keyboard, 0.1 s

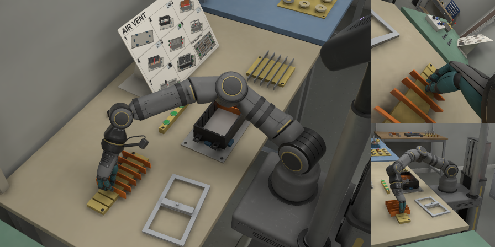R -235 1031 765, 0 100 -1, -51 0 -86, 0, tips 12 33 106, 20 46 106, 6 45 107. Base. Camera 1922, -1 71 70, 100 2 0

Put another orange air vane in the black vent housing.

> r7 x1
